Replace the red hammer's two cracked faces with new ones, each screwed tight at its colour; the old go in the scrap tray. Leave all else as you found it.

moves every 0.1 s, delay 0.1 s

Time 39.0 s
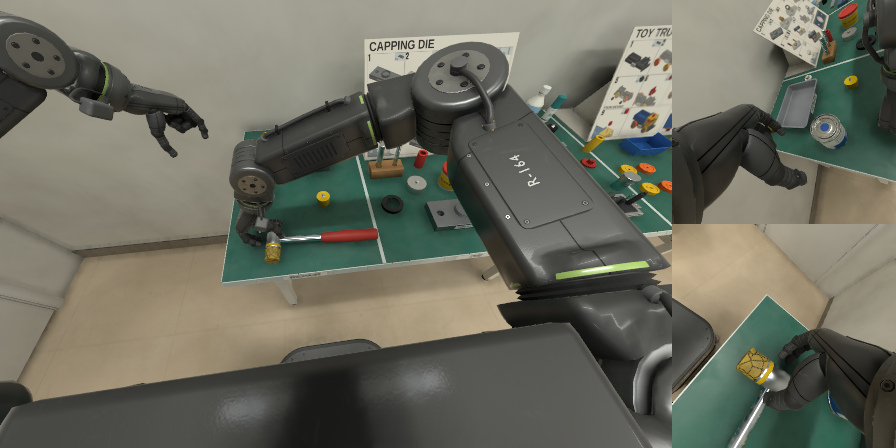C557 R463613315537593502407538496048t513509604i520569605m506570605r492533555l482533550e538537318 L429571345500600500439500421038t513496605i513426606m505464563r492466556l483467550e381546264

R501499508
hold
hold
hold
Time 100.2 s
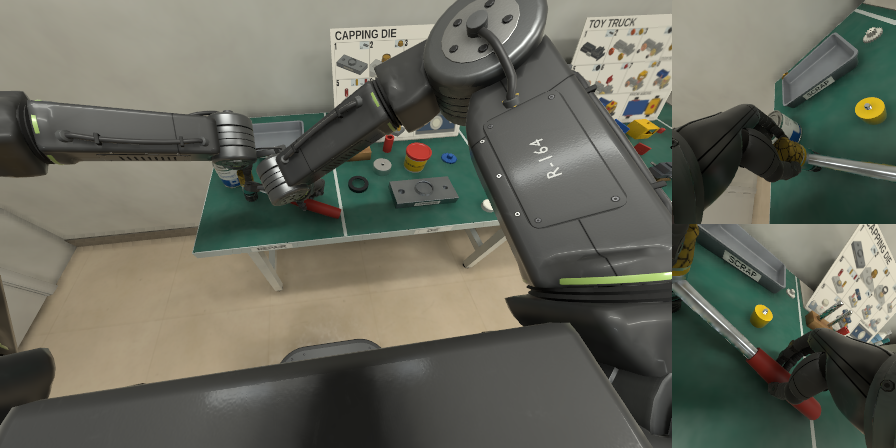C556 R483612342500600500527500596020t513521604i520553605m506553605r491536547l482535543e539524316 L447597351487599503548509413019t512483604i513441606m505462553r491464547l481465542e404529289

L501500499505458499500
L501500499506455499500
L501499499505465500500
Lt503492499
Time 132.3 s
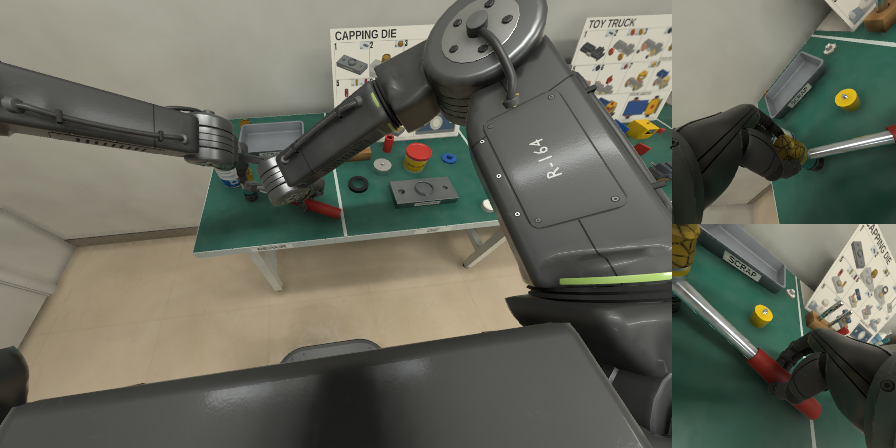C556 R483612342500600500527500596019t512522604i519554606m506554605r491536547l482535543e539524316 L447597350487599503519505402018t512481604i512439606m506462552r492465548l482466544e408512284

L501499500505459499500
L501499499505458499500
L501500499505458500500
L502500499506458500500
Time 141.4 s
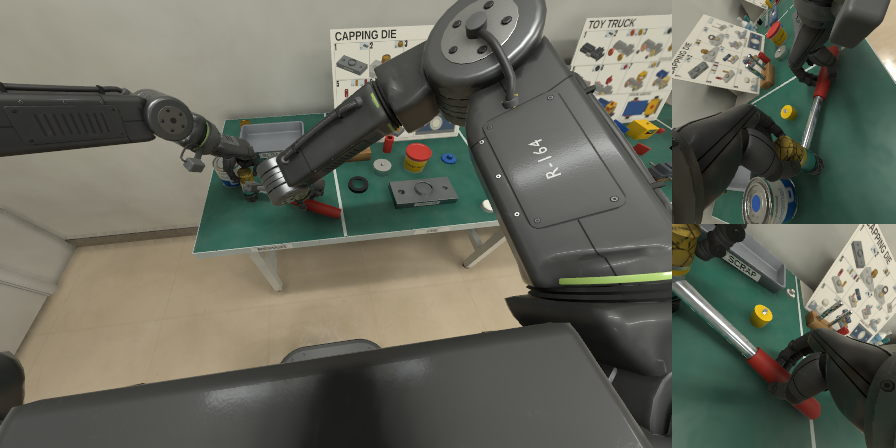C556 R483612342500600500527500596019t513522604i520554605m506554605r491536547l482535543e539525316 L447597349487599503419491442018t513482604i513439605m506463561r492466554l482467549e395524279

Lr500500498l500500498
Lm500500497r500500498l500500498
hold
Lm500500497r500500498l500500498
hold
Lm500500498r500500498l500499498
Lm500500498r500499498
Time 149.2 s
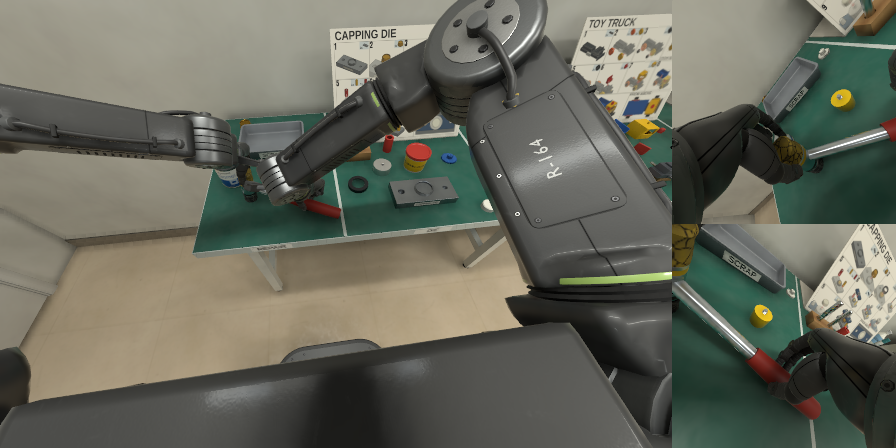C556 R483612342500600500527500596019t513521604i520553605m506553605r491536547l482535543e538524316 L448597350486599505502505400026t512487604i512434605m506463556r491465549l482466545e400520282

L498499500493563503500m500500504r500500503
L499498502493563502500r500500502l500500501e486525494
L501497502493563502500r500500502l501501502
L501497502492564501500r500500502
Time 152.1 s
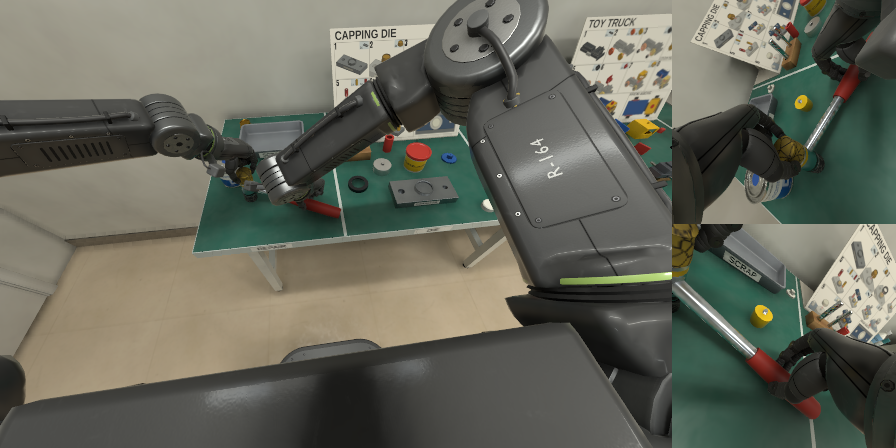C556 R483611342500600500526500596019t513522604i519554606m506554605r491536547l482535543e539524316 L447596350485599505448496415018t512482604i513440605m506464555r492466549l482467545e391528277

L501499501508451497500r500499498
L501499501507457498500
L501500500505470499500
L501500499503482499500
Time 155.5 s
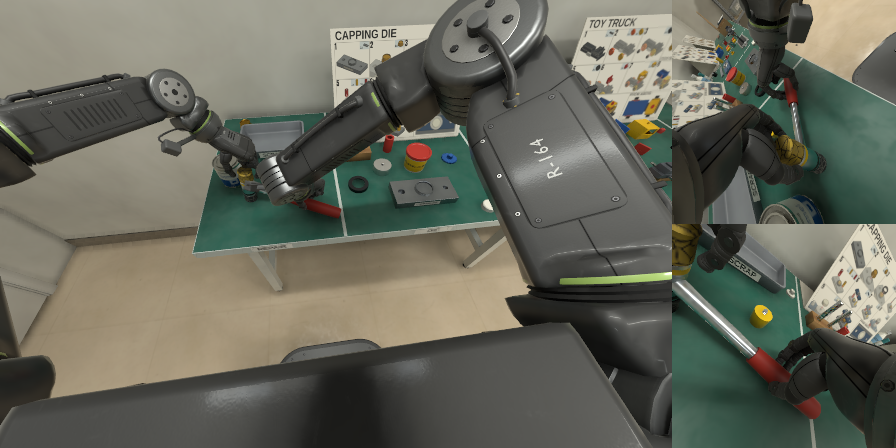C556 R483612342500600500527500596019t513522604i521554605m506554605r491536547l482535543e539524316 L447596350485599506401485498027t513488604i513434605m505463562r492466555l482467550e396540285

hold
Lt500495500i500505500
hold
Lt500495500i500505500
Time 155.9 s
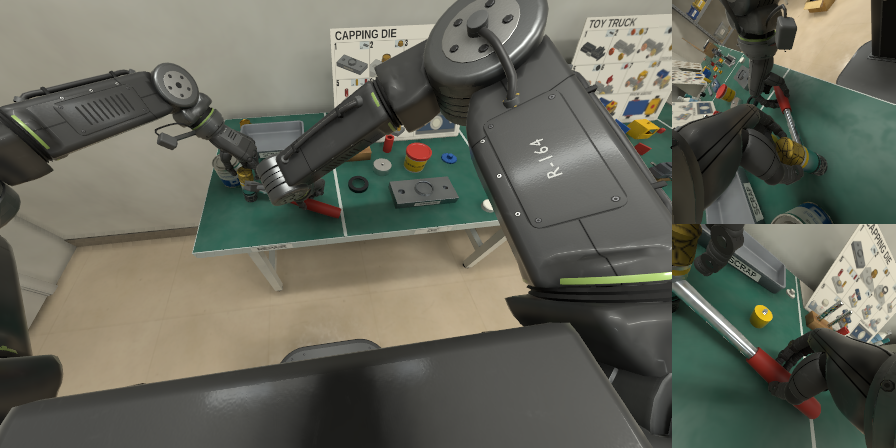C556 R483612342500600500527500596019t513522604i521554605m506554605r491536547l482535543e539524316 L447596349486599506402486511026t513488604i513435605m505463562r492466555l482467550e398541286

Lt500499500i500504500
Lt500501500i500504500
Li500504500
L501500500501494500500t500497500i500502500
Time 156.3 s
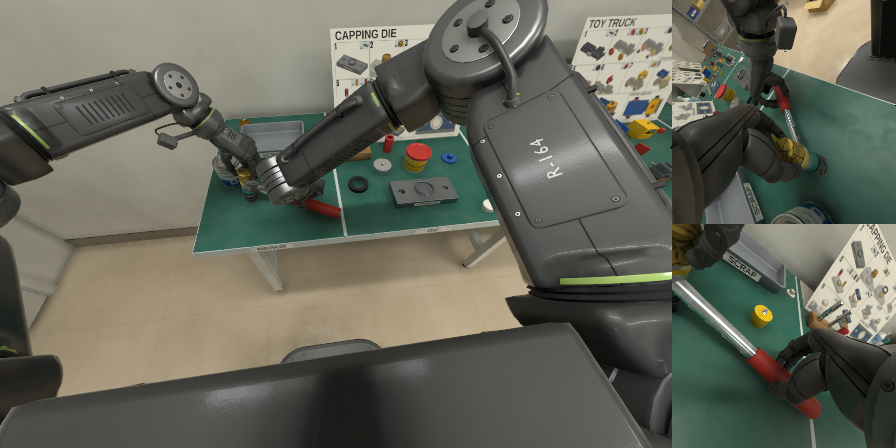C556 R483612342500600500527500596019t513522604i521554605m506554605r491536547l482535543e539524316 L447596349486599506402486511021t513485604i513440605m505463562r492466555l482467550e398541287

L501500500502484499500t501492499i501507498m500500499r500500499l500500499e492495492
L500500499504472499500t501487498i501511497m500500497r500500497l501500498
L500499499506461498500t501486498i501512497
L500499499507454497500i501513497m500500497l501500498e482484478
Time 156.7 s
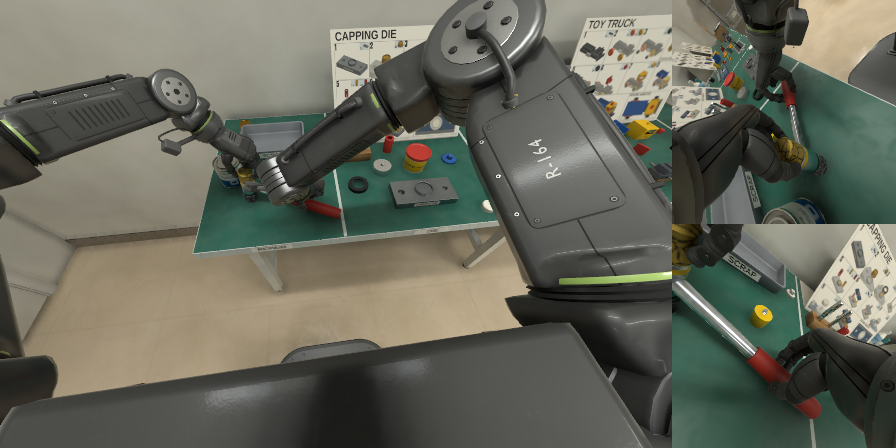C556 R483612342500600500527500596019t513522604i521554605m506554605r491536547l482535543e539525316 L447597349485599506401486492018t512483604i513441605m505463560r492466553l482467549e396540284

L500499499508450496500m500500497r500500498l500500498
Rt503517495i498490497 L500499499508448496500r500500498l500500498
L501499499508448496500t502489498m500500497r500500498l500500498
L501499499508448496500
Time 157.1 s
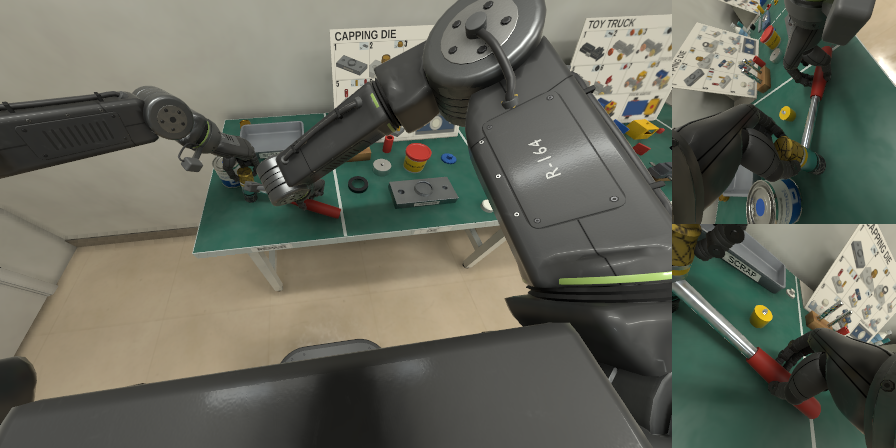C556 R483612342500600500527500596019t513522604i521554605m506554605r491536547l482535543e538525316 L447597350485599505419490441017t512482604i513440605m505463557r492466551l482467547e391534278

L501500499509448496500m500500498r500500498l500500498
L501499500509447496500m500500498r500500498e508492506
L501499500509447496500
L500499501509450497500m500499498r499499499l500499498
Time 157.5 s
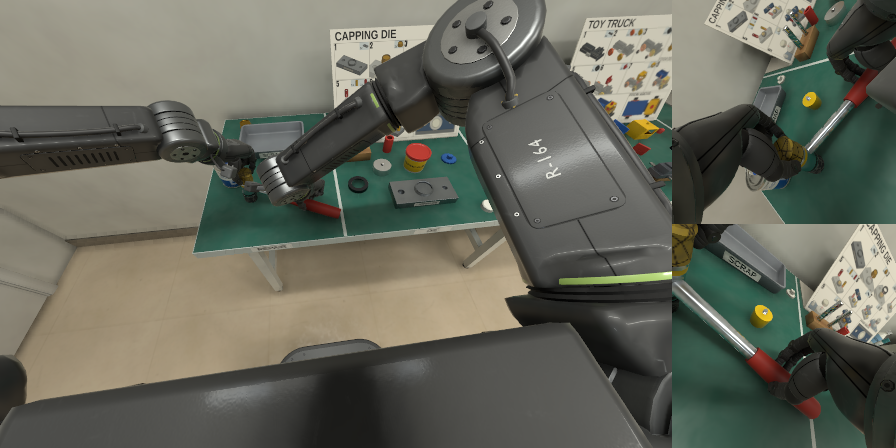C556 R483612342500600500527500596019t513522604i520553605m505554604r491536547l482535543e538525316 L447597350485599505463499407018t513482604i513441605m505463554r492466549l482467545e392529277

L501499500508455497500
L500499500506465498500
hold
L501499500502490500500r500499499l500499500
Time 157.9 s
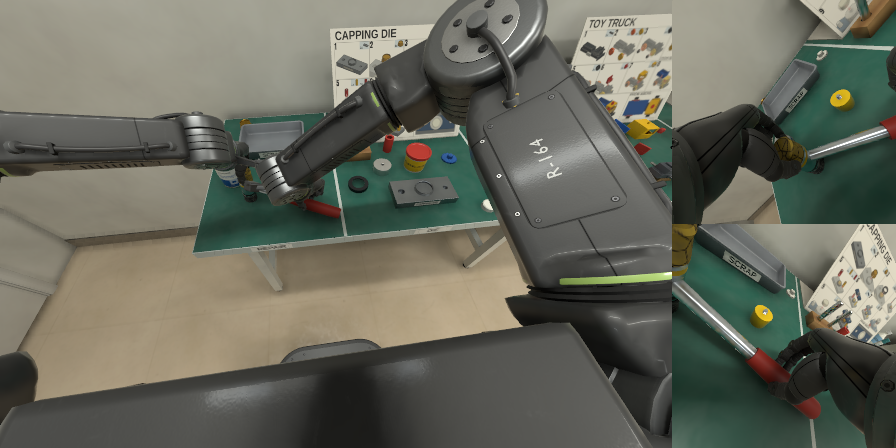C556 R483612342500600500527500596019t513522604i520553605m505554604r491536547l482535543e538524316 L447596350486599506509507401018t513482605i513441605m505462553r491465548l482466543e396529281

L501500499e505497504
hold
hold
hold
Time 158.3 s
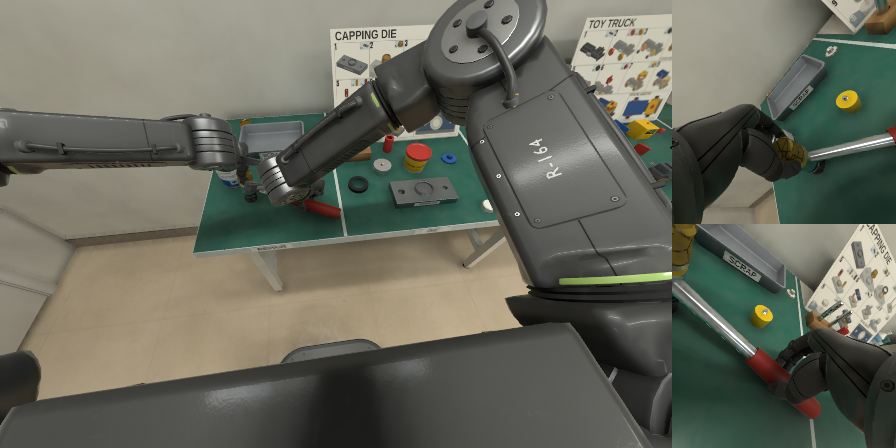C556 R483612342500600500527500596019t513522604i520553605m505554604r491536547l482535543e539524316 L447596350486599506514508401018t512482605i513441605m505462553r491464547l482465543e397529283

hold
Lt501494499i501507499
Lt501500500i500501500
Lt500501500i500499500
Lt500502500i500499500
Lt500502500i500498500
Lt500503500i500498500
Lt500504500i500494500m500501503r500500502l500501502
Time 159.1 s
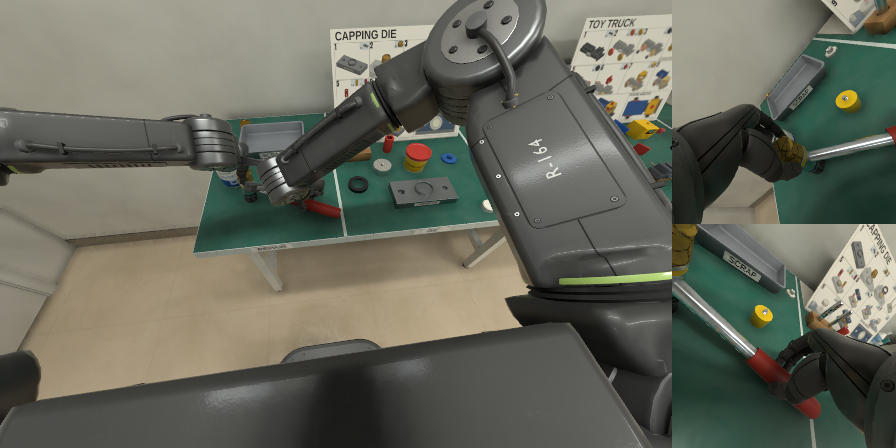C556 R483612342500600500527500596019t513522604i520553605m505554604r491536547l482535543e538524316 L447596350486599506514508401022t512484605i513438606m505462553r491464547l482465543e397529283

Li500494500m500500505r500501503
Li500497500m500500505r500502504l501502504
Lm500500505r500501505l500500503
L500499500499504500500m500501504r500500503l500500503
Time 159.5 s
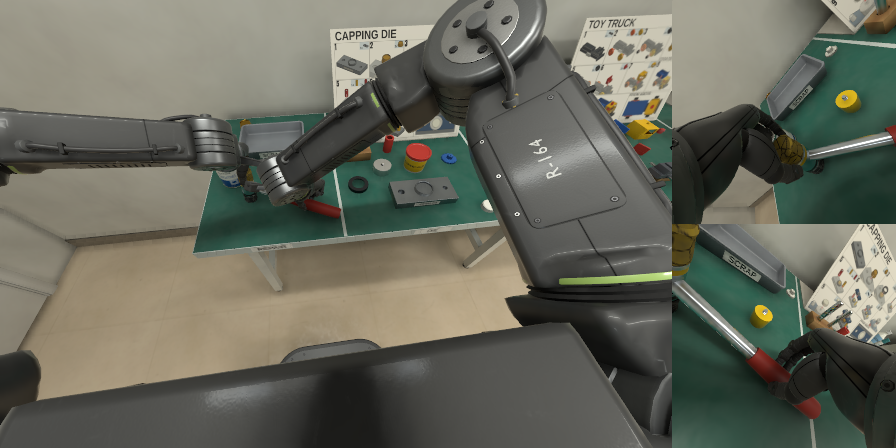C556 R483612342500600500527500596019t513522604i520553605m505554604r491536547l482535543e539524316 L447597350486599506514508401028t512488605i513432606m505463557r491466550l482466545e397529283

L500499500498511501500m500501504r500499503l500500502
Rt501518495i498490497m500494498 L500499500497521501500r500500502l501501503
L501499499496532502500
L501499499494543503500l500500501
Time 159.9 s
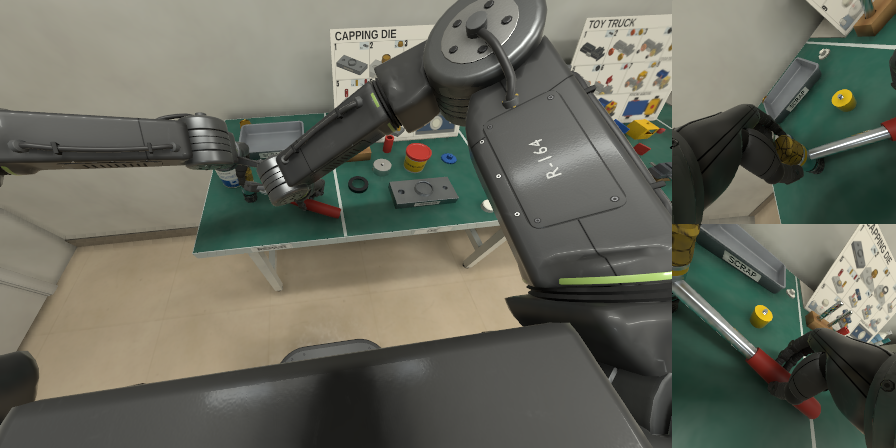C556 R483612342500600500527500596019t513522604i520553605m506554604r491536547l482535543e539524316 L447596350486599506505506400028t512488605i513433606m505464562r492466554l482467549e396529282

L501500499492553503500r500500501e489495485
L500499499491559503500
L500497501492561502500e493511496
L501496502493562502500
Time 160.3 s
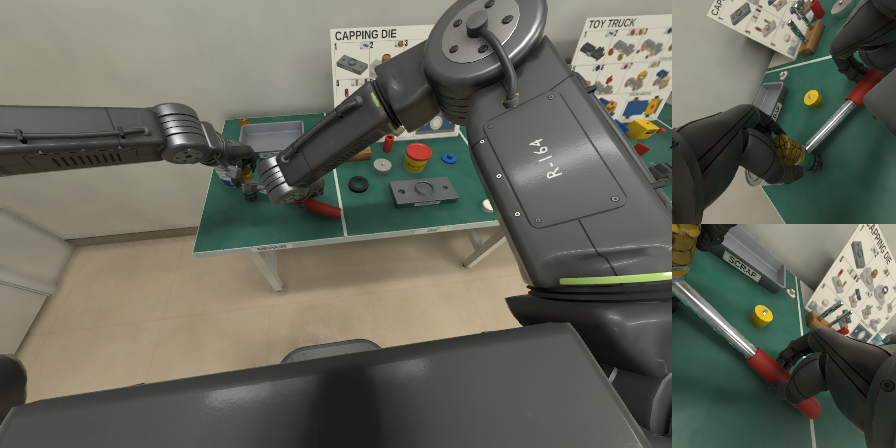C556 R483612342500600500527500596019t513522604i520554605m506554605r491536547l482535543e539524316 L447597349484599504454496411028t512488605i513433606m505464562r492466555l482467550e392528277

L501497502492565502500
L502499501491567501500
L503499500491564501500
L504498499492555500500e524516527
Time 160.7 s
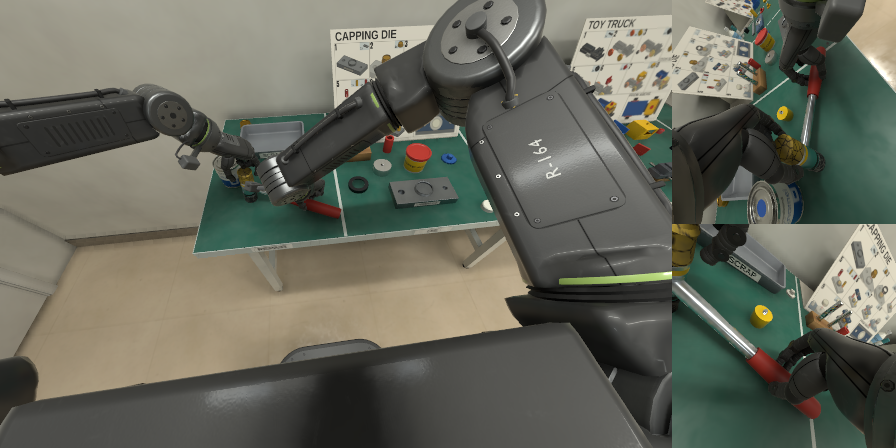C556 R483612342500600500527500596019t513522604i520554605m506554605r491536547l482535543e539525316 L447597350483598505409486460028t512488605i513433606m505464562r492466556l482467550e392535280

L503498498495538500500
hold
L501499499499509500500
Lt500497500i500503500
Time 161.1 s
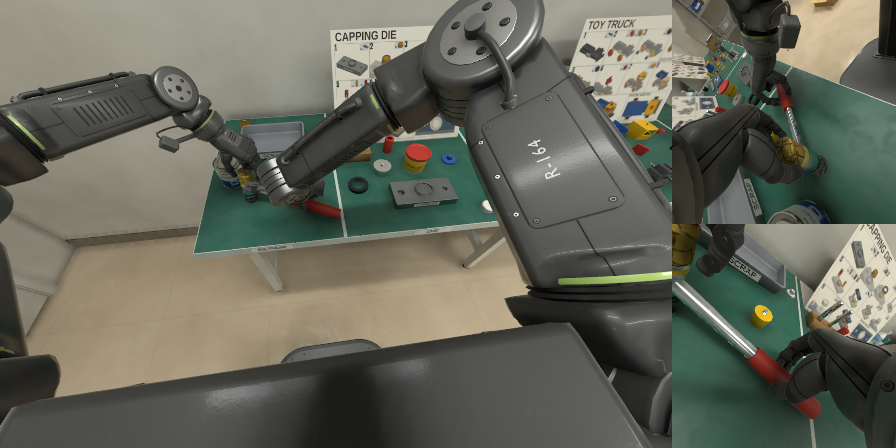C556 R483612342500600500527500596019t513522604i520554605m506554605r491536547l482535543e538525316 L447597349486599506401485508028t512488605i513433606m505464562r492466556l482467550e398540286

Lt500495500i500505500
Lt500495500i500505500
L501500499t500495500i500506500
Lt500501500i500506500
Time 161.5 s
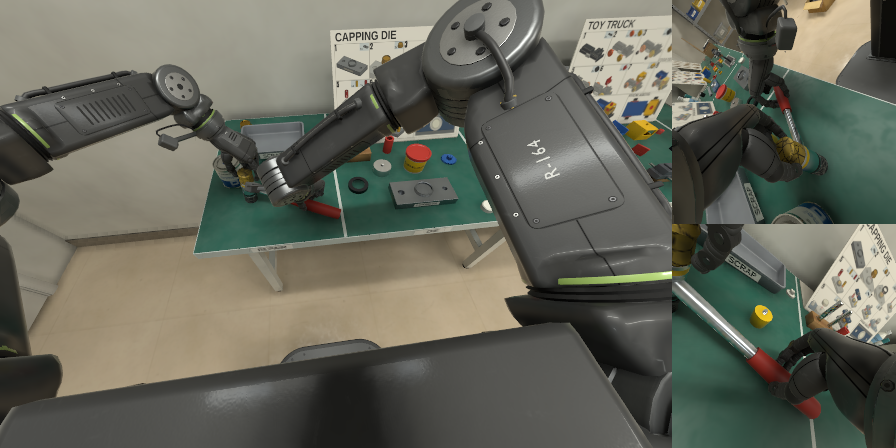C556 R483612342500600500527500596019t513522604i520554605m506554605r491536547l482535543e538525316 L447597349486599506402486511022t512485605i513437606m505464562r492466556l482467550e399540287

Lt500501500i500506500
Lt500498499i500502499
Lt501492499i501507498m500500499r500500499
Lt501490499i501508498m500500497r500500497l501500498
hold
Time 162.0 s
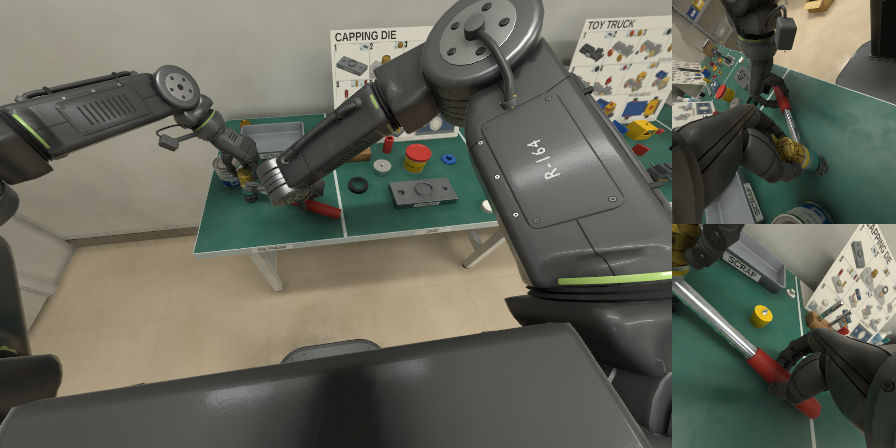C556 R483612342500600500527500596019t513522604i520554605m506554605r491536547l482535543e538525316 L447597349486599506402485511020t512485604i513441605m505464562r492466556l482467550e398540287

L501499500500498500500m500500497
L501499500502489499500i501509498m500500497r500500498l500500498
L501500499503478499500r500500498
L501500499505466498500m500500497r500500498l500500498e484490482
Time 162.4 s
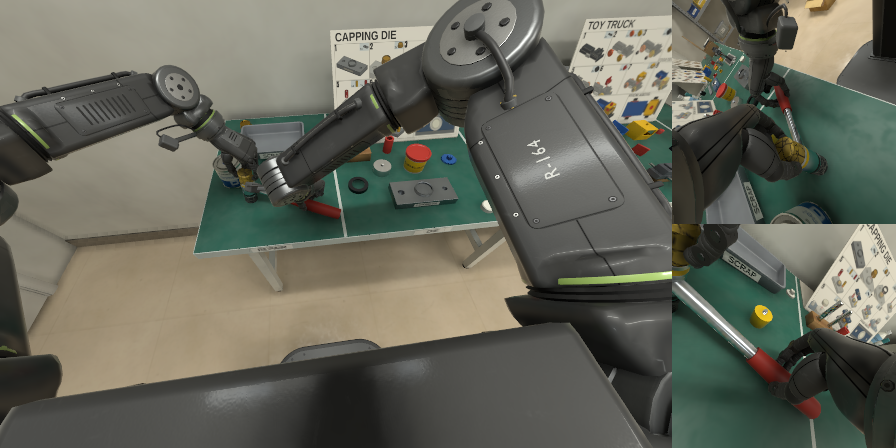C556 R483612342500600500527500596019t513522604i520554605m506554605r491536547l482535543e538525316 L447597349486599506401486508019t512484605i513441605m505464558r492466553l482467548e398540286

Rt503517495m499493498 L501500499506457498500t501491498r500500498l500500498
L501499499507451497500t502490498i501510498m500500497r500500498
L501499499508449496500t502489498i501512497r500500498l500499498e489475481
L500499499508448496500t502488498i501513497m500499498r500499498
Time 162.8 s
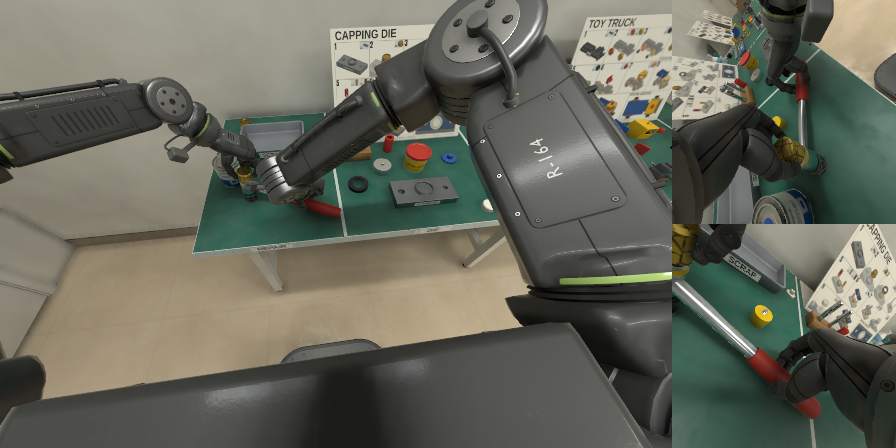C556 R483612342500600500527500596019t513522604i520554606m506554605r491536547l482535543e539524316 L447596349484599505407487467018t512483604i513441605m505464555r492466550l482467545e393535280

L501499498508448496500t502487497i502515496l500499498e497482490
L501499499508448496500i502514497m500499499r500499499
L501499499509448496500r500499499l500499499
L501499500509447496500
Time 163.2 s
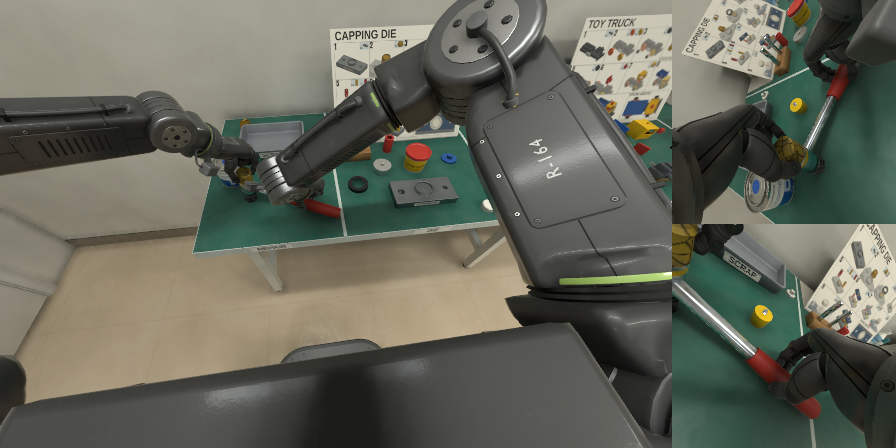C556 R483612342500600500527500596019t513522604i520553605m505554605r491536547l482535543e538524316 L447596349485599504439494421018t512483604i513441605m505463553r492465548l482465543e391529276

L501499500509448497500
L501499501509452498500
L501499501508459498500
L501499500505472499500
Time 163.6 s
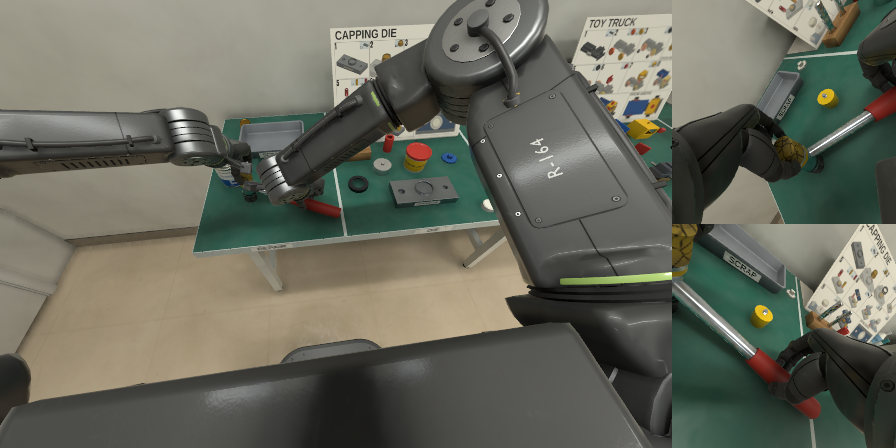C556 R483611342500600500527500596019t513522604i520553605m505553605r491536547l482535543e539524316 L447596350486599505490504401018t512482604i513441606m505462553r492464547l482465543e394529279

Le509498509
L501500499
hold
hold
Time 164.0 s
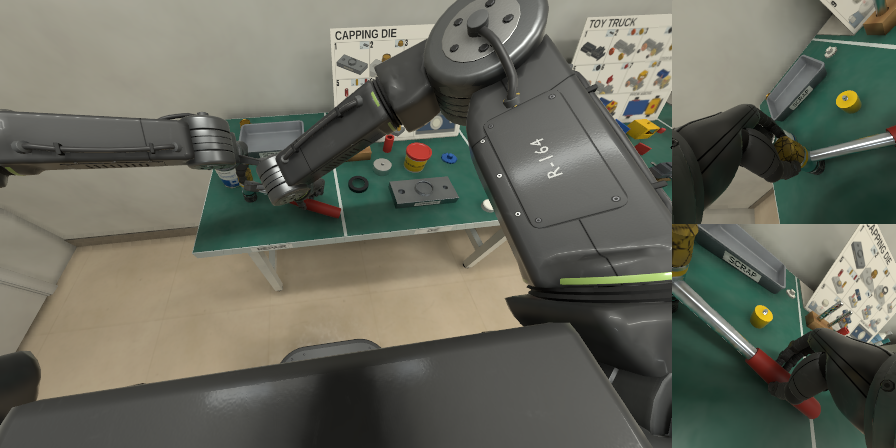C556 R483612342500600500527500596019t513522604i520553605m505554605r491536547l482535543e539524316 L447596350486599506514508401018t512482604i513441606m505462553r492464547l482465543e397529283

hold
Lt502491499i501511498
Lt500497500i500504500
Lt500501500i500499500
Lt500501500i500499500
Lt500502500i500498500
Lt500502500i500498500
Lt500505500i500494500m500500501r500500501l500501501
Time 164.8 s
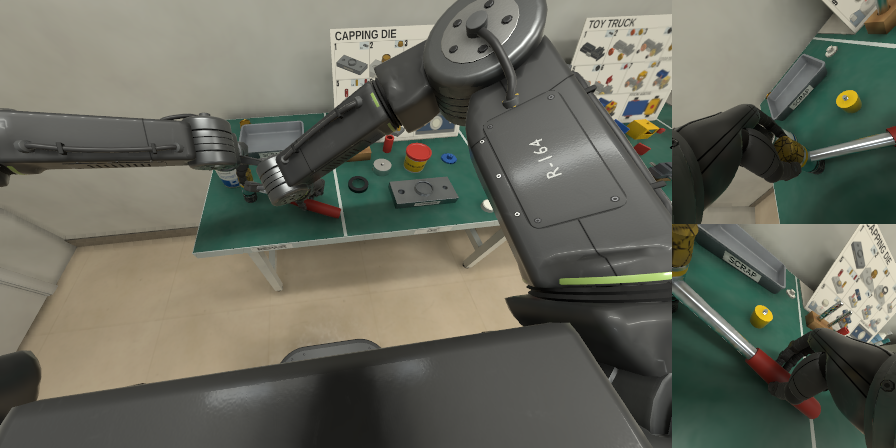C556 R483612342500600500527500596019t513522604i520553605m505554605r491536547l482535543e539524316 L447596350486599506514508401021t512484604i513438606m505462553r492464547l482465543e397529283

Lt501503500i500494499m500501505r500501504l500500502
Li500497499m500500505r500501503l500501503
Lm500500505r500501506l501503504
L501499500500501500500m500500505r500501504l501502504
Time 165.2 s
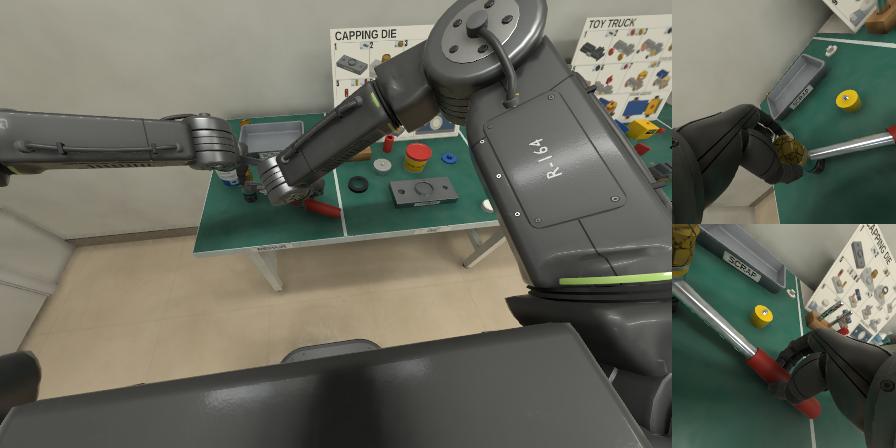C556 R483612342500600500527500596019t513522604i520553605m505554605r491536547l482535543e539524316 L447596350486599506514508401027t512488604i513433605m505463557r492465550l482465545e397529283

L501499500499508501500r500501504l500500503
L501499500498516501500r500500502l500500502
L501499499496528502500m500500501l500500502
L501499499495538502500e486498484
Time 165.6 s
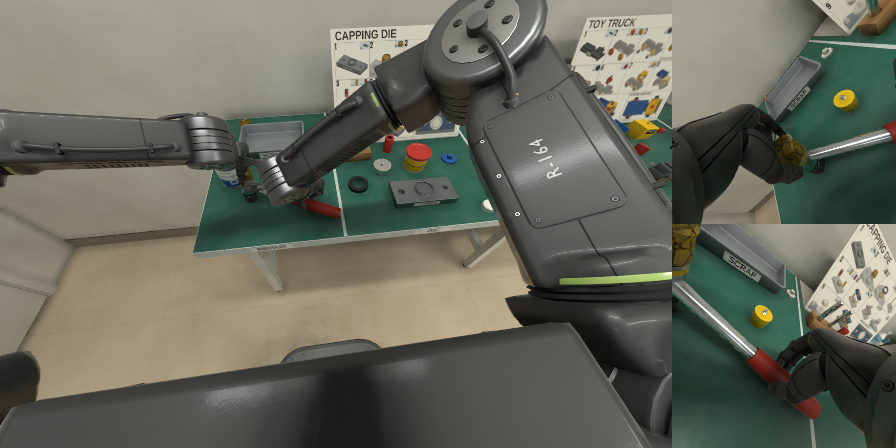C556 R483612342500600500527500596019t513522604i520553605m505554605r491536547l482535543e539524316 L447596350486599506508507401027t513488604i513433605m505463562r492467555l482467549e396529282

Rt501518495 L500500499493549503500
L500499499491558503500
L500498500491563503500
L501497502492564502500e495521501
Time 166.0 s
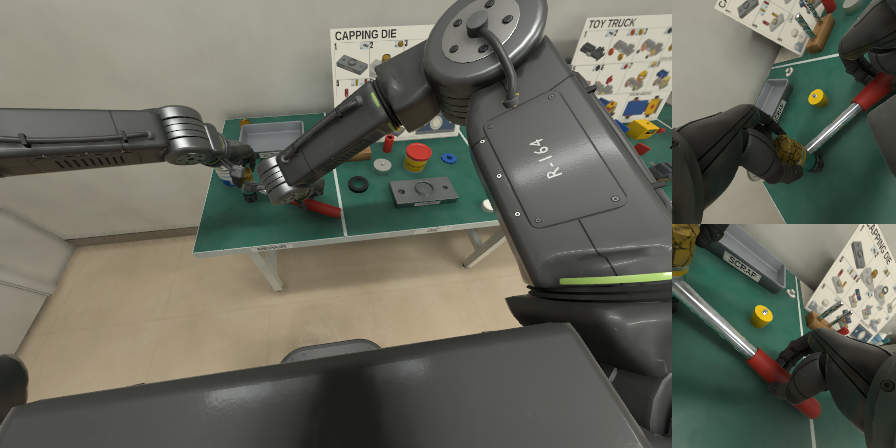C556 R483612342500600500527500596019t513522604i520553605m505554605r491536547l482535543e539524316 L447597349484599504461498408027t513488604i513433605m505463562r492466556l482467550e392528277

L502497502492566501500
L502498501491569501500
L503498500491568501500e520527528
L503498499491563500500e527517531
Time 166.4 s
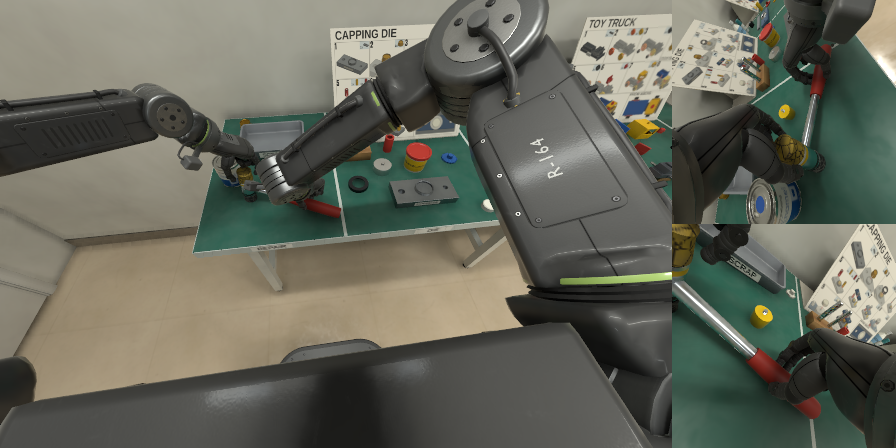C556 R483611342500600500527500596019t512522604i520553605m505554605r491536547l482535543e539524316 L447596350483598505411487456027t513488604i513433605m505463562r492466556l482467550e392535279

L504498499493549500500
L503499498496530500500
L502499499498515500500
hold
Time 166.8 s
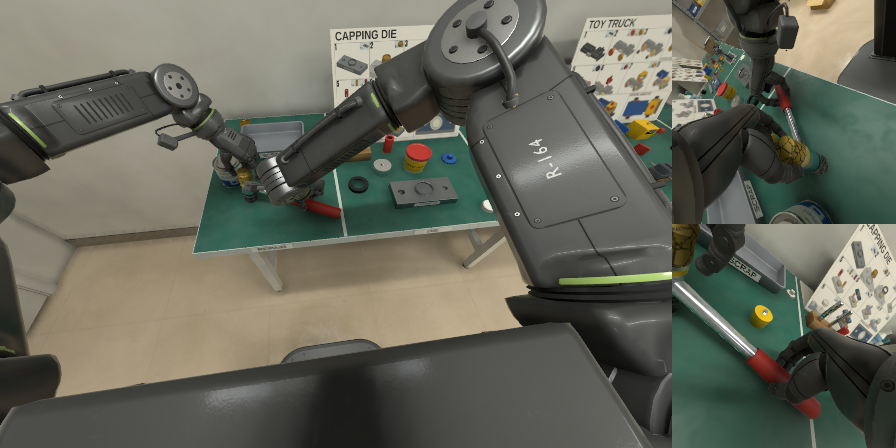C556 R483612342500600500527500596019t512522604i520553605m505554605r491536547l482535543e539524316 L447596349486599506402485512027t513488604i513433605m505463562r492466556l482467550e399540287

Lt500495500i500505500
L501500499
Lt500495500
Lt500501500i500504500
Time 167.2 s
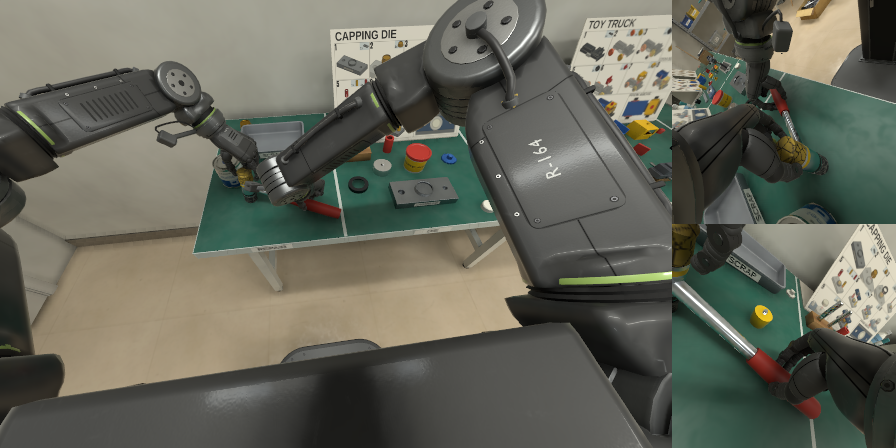C556 R483612342500600500527500596019t512522604i520553605m505554605r491536547l482535543e539524316 L447596349486599506403486517023t513485605i513437605m505463562r492466556l482467550e400540288

Lt500501500i500504500
hold
Li499504500
Lt500496500i500502500
Lt501491499i501507499m500500499r500500498l500500498
Lt501486497i502512497m500500497
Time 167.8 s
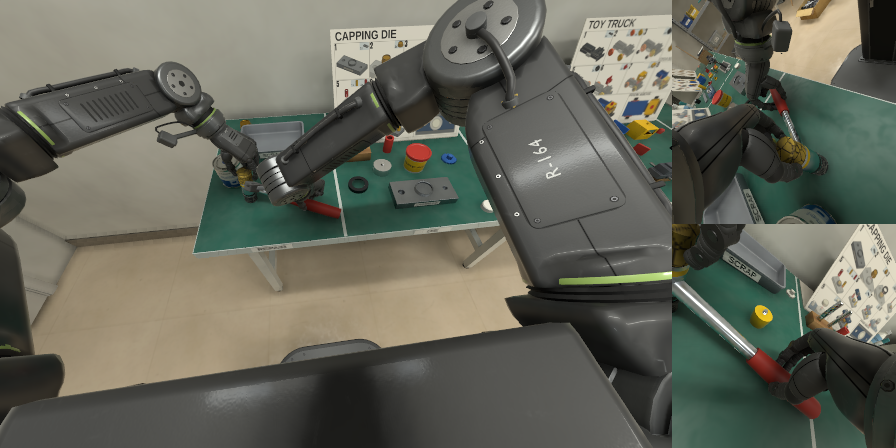C556 R483612342500600500527500596019t512522604i520553605m505554605r491536547l482535543e539525316 L447596349486599506403485517021t512485605i513441605m505463562r492466555l482467550e400540288

L501499499501494500500t501486497r500500497l501500498
L501500499502483499500t501485497i502514496m500500497l501500498
L501500499504469499500m500500497r500500498e484492484
L501500500506457498500r500500498l500500498
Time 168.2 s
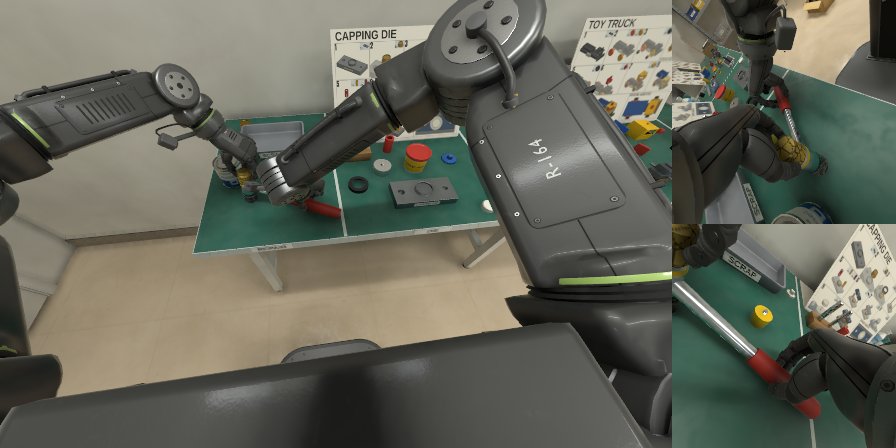C556 R483612342500600500527500596019t512522604i520553605m505554605r491536547l482535543e539524316 L447597349486599506401485508019t512484604i514442605m505463558r492466552l483467547e399540287

L501499500508449497500i501513497m500500497r500500498l500500498
L501499499509445496500e484477477
L501499499509444496500t504486498m500500498r500500498l500500498
L501499498509444495500m500500498r500500498e495478487
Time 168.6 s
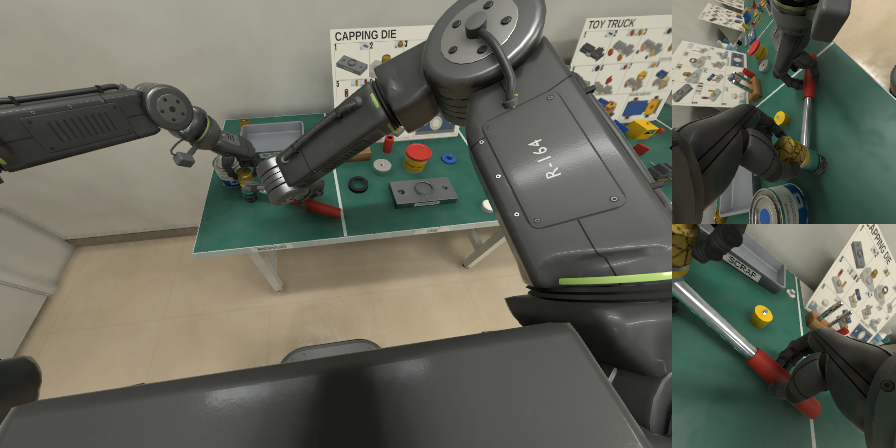C556 R483612342500600500527500596019t512522604i520553605m505554605r491536547l482535543e539525316 L447597350484599505412488454018t511483604i514441605m505463555r492466550l482467545e392535280

L501500498509444495500
L502500499509443495500
L502499500509446496500m500499499r499499499l500499499
L502499501509451497500
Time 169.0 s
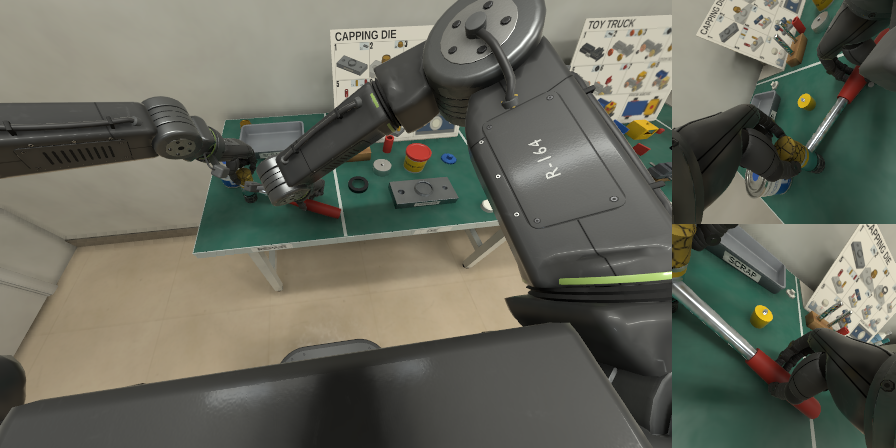C556 R483612342500600500527500596019t512521604i520553605m505553605r491536547l482535543e539525316 L447597349485599504454497411018t512483605i513441605m505463553r492466549l482467544e391529276

L502499501507463498500
L502499500505477499500
Lt505486497r500499499l500499499
hold
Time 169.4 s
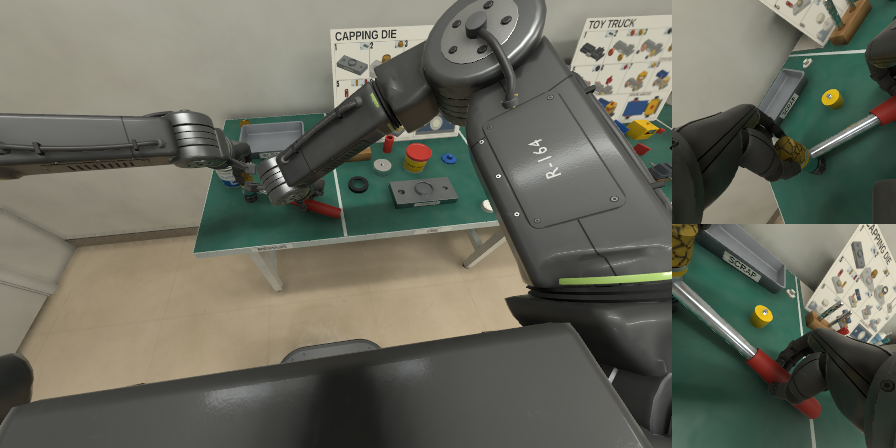C556 R483612342500600500527500596019t512521604i520553605m505553605r491536547l482535543e539524316 L447596350486599506490505401019t511483605i513441605m505462553r491466548l482466543e394530279

Rt503518495
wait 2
Lt502493499i500507499
Lt500501500i500501500
Li500499500
Lt501502500i501499500
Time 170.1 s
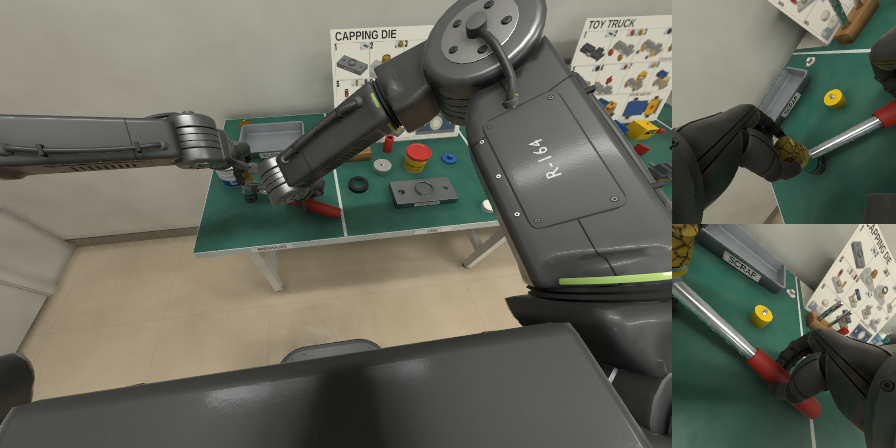C556 R483612342500600500527500596019t512521604i520553605m505553605r491536547l482535543e539524316 L447596350486599506493505400020t511484605i513440606m505462553r491465547l482465542e394530280

L501500500t501502500i501498500
Lt500503500i500498500
Lt500504500i500495500m500501503r500500502l500501503
Lm500500505r500501503
Li500497500m500500505r500501506l501502505
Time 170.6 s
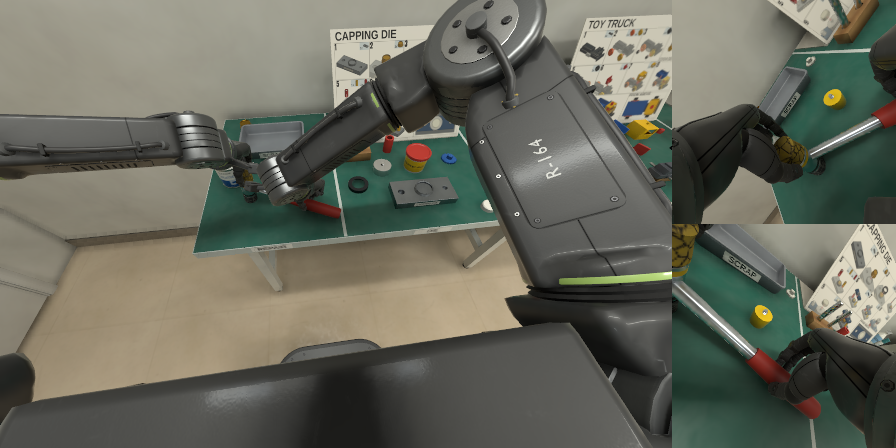C556 R483612342500600500527500596019t513521604i520553605m505553605r491536547l482535543e539524316 L447596350486599506493505400026t512488605i513435606m505463554r491465548l482466544e394530280

Li499499500m500500505r500501505l500501503
L501499499499504500500t501500500m500501504
L501499499498511500500m500501504r500500502l500500501
L501499499497521501500r500500502l501500501
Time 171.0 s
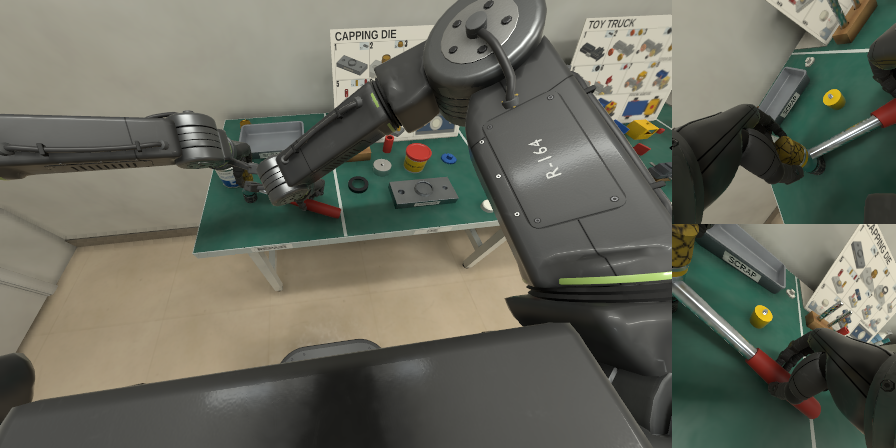C556 R483612342500600500527500596019t513521604i520553605m505553605r491536547l482535543e539524316 L447596350486599506491505401028t512489605i512434606m505463561r492466554l482467548e394530280

L501499500496530502500l501500501
L500499499494540503500l500500501e494496491
L500499500493550503500l500500502
L500499500492558503500
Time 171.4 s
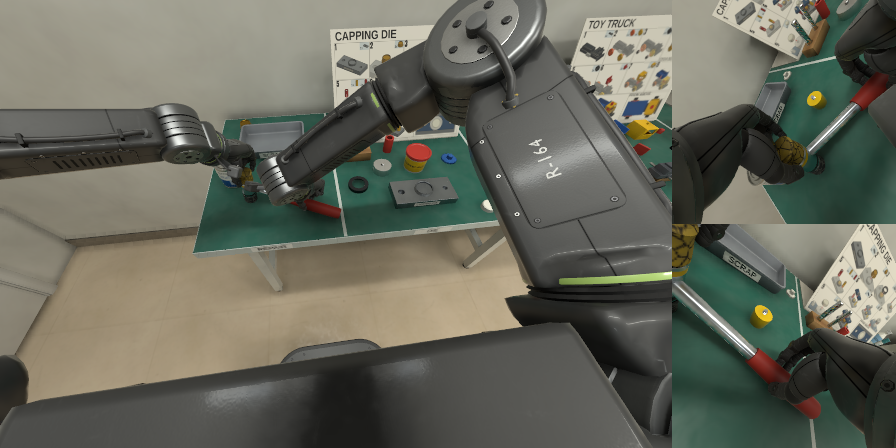C556 R483612342500600500527500596019t513522604i520553605m505553605r491536547l482535543e539524316 L447597349485599505458498409027t513489605i512434606m505464562r492466555l482467549e392529277

L501498501492562502500
L501498501492564502500
L502499501491565501500
L503499500491562501500e521523528
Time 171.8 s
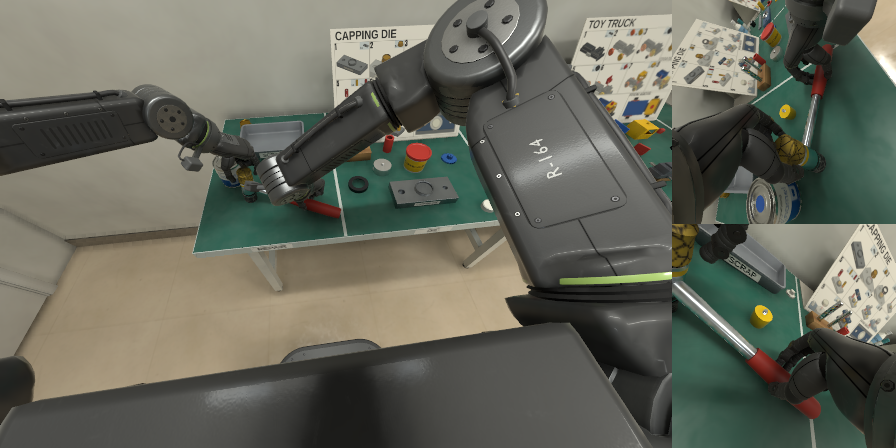C556 R483612342500600500527500596019t513522604i520553605m505553605r491536547l482535543e539524316 L447596349483599505412488454027t513489605i512434606m505464562r492466555l482467550e392533278

L503499499492556501500
L503498498494543500500
L502499498497526500500
hold
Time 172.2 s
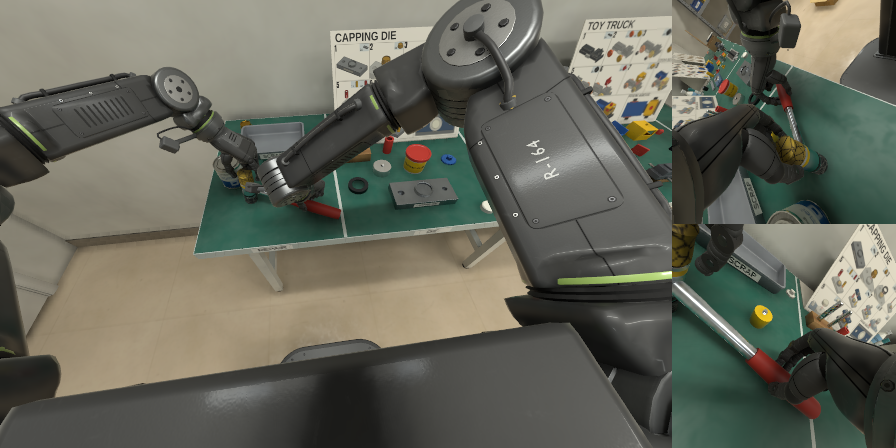C556 R483613342500600500527500596019t513522604i520553605m505553605r491536547l482535543e538525316 L447597349486599506402485510027t513489605i512434606m505464562r492466555l482467550e398540286

hold
Lt500495500i500505500
hold
Lt499495500i500506500
